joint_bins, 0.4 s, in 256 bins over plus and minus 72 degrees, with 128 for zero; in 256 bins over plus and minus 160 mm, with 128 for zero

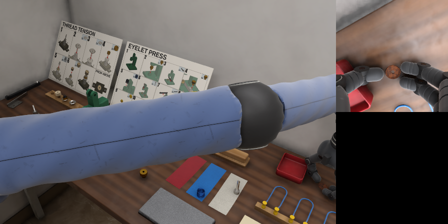R joints 96 42 -128 39 -70 29 -152, 914 -736 3, 0 0 -100, -47 -88 0, 29, tips 0 -26 158, 15 25 160, -15 25 160. Torso joints 633. Base. Camera 103 -750 763, 63 51 -58, 63 -78 0

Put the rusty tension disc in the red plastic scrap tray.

128 127 128 127 128 129 128 46 128 128 128 128 127 128 128 127 128 128 128 128 128
